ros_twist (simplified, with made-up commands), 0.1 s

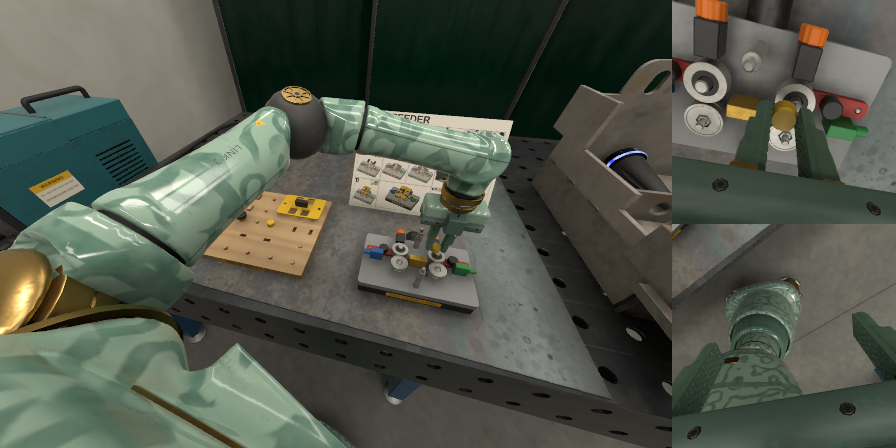R 335 -196 333, 0 0 -100, 0 -100 0, 110. L 546 50 110, -1 0 -100, 36 -93 0, 21. Base. Head 35 44. Camera 147 46 494, 59 41 -70, 57 -82 0

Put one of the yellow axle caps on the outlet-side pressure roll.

right_twist: {linear: {x: 0.000, y: 0.000, z: 0.000}, angular: {x: 0.00, y: 0.00, z: 0.00}}
right_gripper: {position: 0.110}
left_twist: {linear: {x: 0.002, y: -0.022, z: -0.006}, angular: {x: 0.00, y: 0.00, z: 0.00}}
left_gripper: {position: 0.012}
cmd_vel: {linear: {x: 0.000, y: 0.000}, angular: {z: 0.00}}
head: {pan: 0.00, tilt: 0.00}
